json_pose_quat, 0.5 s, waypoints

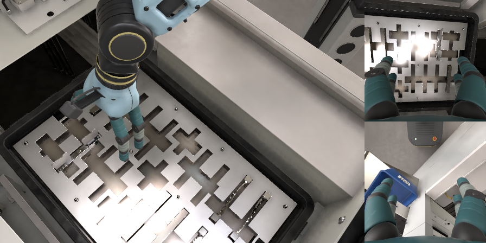R 350 1 330, 0 0 -100, 0 100 0, 112, tips 19 -66 131, 19 66 131, -19 66 131, -19 -66 131. L 597 507 215, 26 16 -95, 72 -69 8, 112, tips 19 66 131, 19 -66 131, -19 -66 131, -19 66 131. Camera 487 736 713, -5 -43 -90, -100 2 4
{"right": {"position": [0.350, 0.001, 0.330], "rotation": [0.001, 0.000, -1.000, 0.001], "gripper": 0.112, "thumb": [0.019, -0.066, 0.131], "index": [0.019, 0.066, 0.131], "middle": [-0.019, 0.066, 0.131], "ring": [-0.019, -0.066, 0.131]}, "left": {"position": [0.597, 0.507, 0.215], "rotation": [0.021, -0.905, -0.395, -0.155], "gripper": 0.112, "thumb": [0.019, 0.066, 0.131], "index": [0.019, -0.066, 0.131], "middle": [-0.019, -0.066, 0.131], "ring": [-0.019, 0.066, 0.131]}}

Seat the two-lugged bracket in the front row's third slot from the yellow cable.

{"right": {"position": [0.348, 0.003, 0.332], "rotation": [0.001, 0.000, -1.000, 0.000]}, "left": {"position": [0.657, 0.470, 0.248], "rotation": [0.079, -0.902, -0.378, -0.191]}}
